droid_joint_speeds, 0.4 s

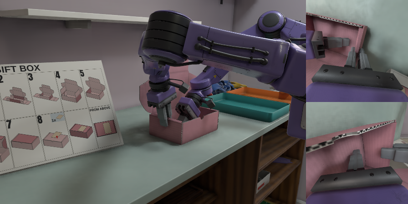R joints 115 2 31 84 39 -34 -8, 525 65 815, 0 69 -72, 0 72 69, 0. L joints 108 40 63 96 93 73 -155, 528 127 869, 0 -28 -96, 1 96 -28, 14. Torso joints 680. Base. Camera -73 876 1166, 64 -73 -23, -75 -67 2

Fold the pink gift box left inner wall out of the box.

[0.00, 0.00, 0.00, 0.00, 0.00, 0.00, 0.00, 1.00, 0.00, 0.00, 0.00, 0.00, 0.00, 0.00, 0.00, 1.00, 0.000, 0.000, 0.000, 0.000]
